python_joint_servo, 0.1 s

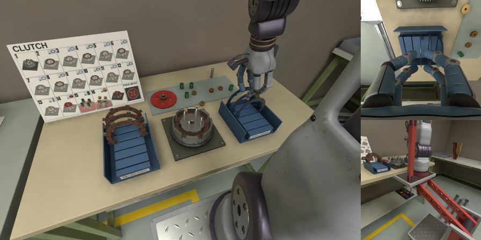R joints 24 1 130 -13 46 -16, 608 -192 1045, 0 -18 -98, 100 0 0, 13, tips 18 -15 147, 18 15 147, -18 13 147, -18 -14 147. Torso joints 405. Base. Head -19 49. Camera 287 165 1373, 62 -21 -76, -32 -95 0
arm.servo_j([0.427, 0.014, 2.272, -0.231, 0.794, -0.271])
arm.gripper.move(0.013)
arm.move_thumb(0.018, -0.015, 0.147)
arm.move_index(0.018, 0.015, 0.147)
arm.move_middle(-0.018, 0.013, 0.147)
arm.move_ring(-0.018, -0.014, 0.147)
torso.move(0.405)
base.move(0.000, 0.000, 0.000)
head.move(-0.331, 0.857)

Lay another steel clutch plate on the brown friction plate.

arm.servo_j([0.456, 0.054, 2.291, -0.324, 0.717, -0.219])
arm.gripper.move(0.006)
arm.move_thumb(0.018, -0.010, 0.146)
arm.move_index(0.018, 0.008, 0.146)
arm.move_middle(-0.018, 0.008, 0.145)
arm.move_ring(-0.018, -0.008, 0.146)
